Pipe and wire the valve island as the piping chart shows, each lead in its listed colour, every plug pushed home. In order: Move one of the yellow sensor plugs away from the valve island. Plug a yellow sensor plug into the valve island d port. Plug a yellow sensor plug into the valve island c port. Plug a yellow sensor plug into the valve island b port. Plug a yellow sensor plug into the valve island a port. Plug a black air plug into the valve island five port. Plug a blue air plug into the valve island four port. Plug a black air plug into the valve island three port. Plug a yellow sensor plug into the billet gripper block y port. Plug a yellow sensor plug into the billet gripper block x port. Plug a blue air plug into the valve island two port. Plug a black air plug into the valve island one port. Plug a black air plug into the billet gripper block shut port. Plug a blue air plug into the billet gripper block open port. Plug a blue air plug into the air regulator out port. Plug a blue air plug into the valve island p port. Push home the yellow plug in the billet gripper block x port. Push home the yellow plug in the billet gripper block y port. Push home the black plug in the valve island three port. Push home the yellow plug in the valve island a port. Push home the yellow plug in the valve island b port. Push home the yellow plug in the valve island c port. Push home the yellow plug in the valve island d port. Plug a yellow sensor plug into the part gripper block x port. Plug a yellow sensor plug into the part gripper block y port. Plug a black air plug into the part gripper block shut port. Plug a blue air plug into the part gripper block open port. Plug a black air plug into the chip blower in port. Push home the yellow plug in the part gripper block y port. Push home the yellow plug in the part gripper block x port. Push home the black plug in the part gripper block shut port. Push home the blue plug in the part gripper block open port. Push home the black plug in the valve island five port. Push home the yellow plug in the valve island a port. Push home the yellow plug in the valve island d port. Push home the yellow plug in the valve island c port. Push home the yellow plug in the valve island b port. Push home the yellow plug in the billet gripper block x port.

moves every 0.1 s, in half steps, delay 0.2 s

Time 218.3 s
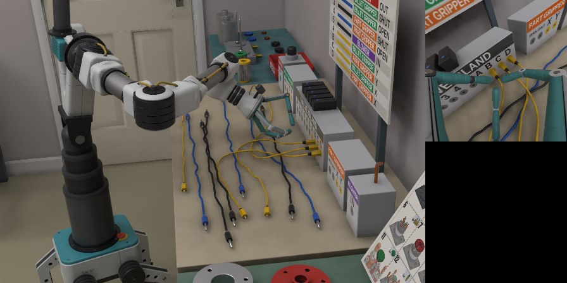C527 R553704652580553472440565453024t500482666i517510667m484509666e454648589

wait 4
R499498502
hold
hold
hold
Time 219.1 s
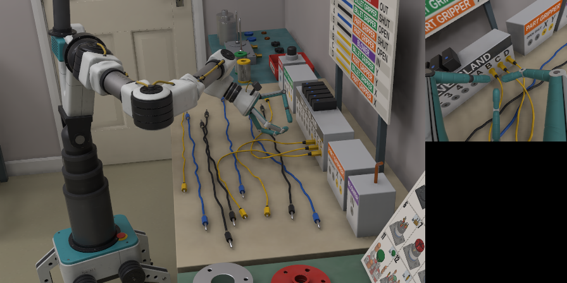C527 R552702652580553472440565453026t500480667i517510668m483510667e453648589

R494498498502504501500t500498500i502501500m498501500
R488498497503508502500
R478500493506516502500
R469502489508522503500
R459504482509530504500
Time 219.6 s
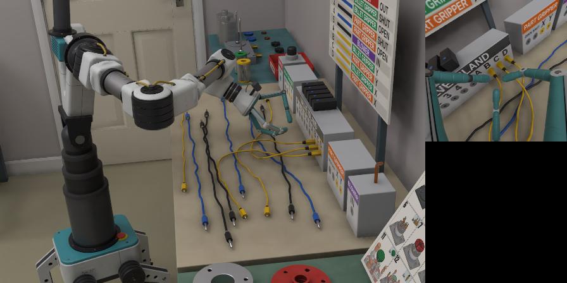C527 R551703651578554470438565456030t500479667i519510668m482511667e453648589

R451506479512536508500
R448506480513538509500
R447506479513540509500
R448506477512540508500
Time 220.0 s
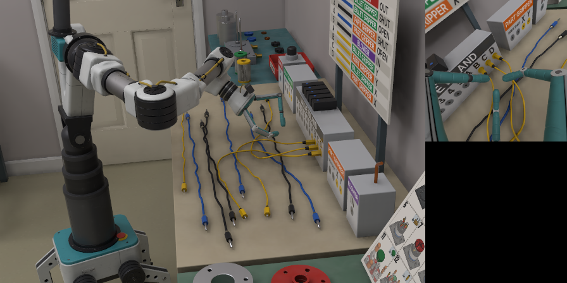C527 R543704647571559460430565472030t500478667i519511668m481511667e455648590

R446506476512540508500
R448504477513540506500
R448504477513540506500
R448504477514540504500
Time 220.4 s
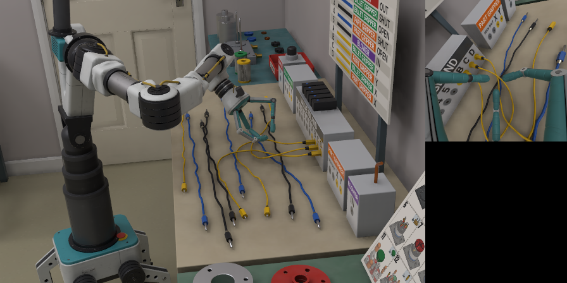C527 R534706641557565450423563494030t500478667i519511668m481511667e457649592

R450504478514538504500
R450502478515538503500
R452500478516540501500
R453500476514540500500
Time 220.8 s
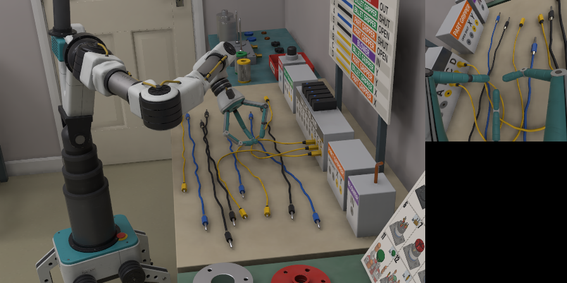C527 R524708637543571445422561518030t500478667i519511668m481511667e458649592

R453500476514540500500
R451500477514538500500
R451500477516540498500
R446502476516540498500
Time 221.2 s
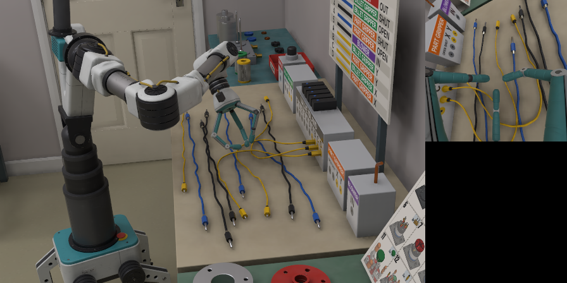C527 R515709632529577443430558541030t500478667i519511668m481511667e456649591

R443504477516540498500
R439506476514538497500
R433508477513538494500
R427510475513538494500
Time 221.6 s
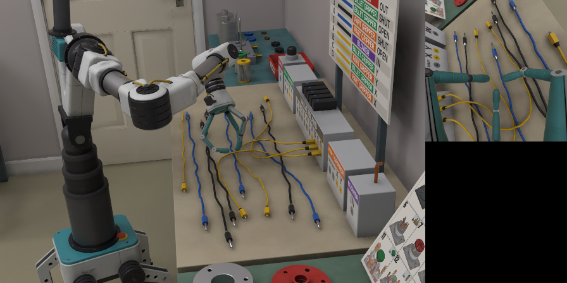C527 R505710627517582445443554562030t500478667i519511668m481511667e452647588

R423514475514540493500
R422514477514540493500e435480468
R422512477513540492500e427478468
R422512477513538492500
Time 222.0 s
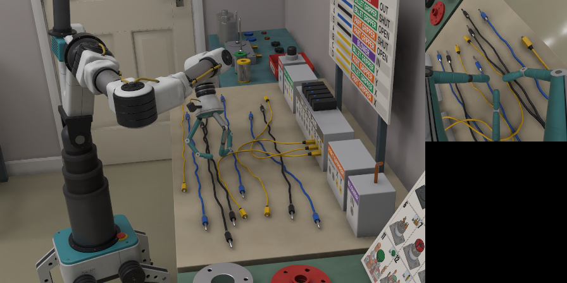C527 R492713623508585449461550577030t500478667i519511668m481511667e443643584

R423512475512538493500
R429512477512534493500
R440510482511530495500
R456506487508522496500
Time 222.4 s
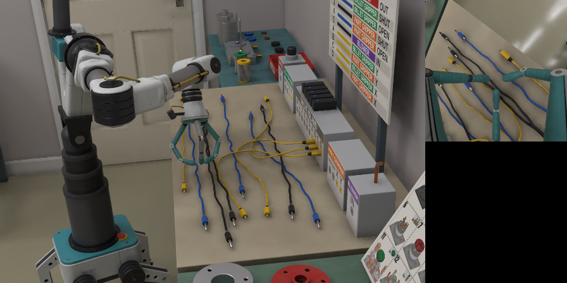C527 R478716618501589454483545587030t500478667i519511668m481511667e431639579

R471502493505516496500
R483500496
hold
hold
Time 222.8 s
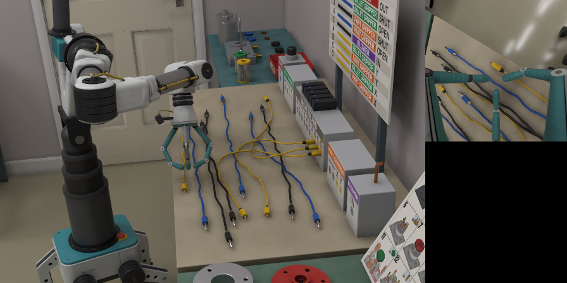C527 R470718616498591458496542591030t500478667i519511668m481511667e421636577

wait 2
R494504494504500501500
R489510483510498499500
R482520466518498502500
R478526457522498500500t500503500i497499500m502499500e387476492
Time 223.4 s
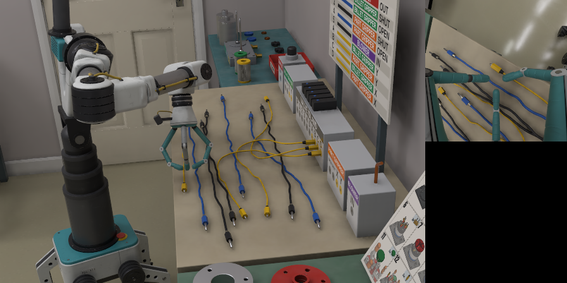C527 R470718616498591459496541591030t500478667i519511668m481511667e420635576

R481532461522498500500t500503498i496498498m503498498
R484534470517498499500t500502500i498499500m501499500
R487530484t500503499i496498498m504498499
R487526494503500499500t500507497i492496496m508496497
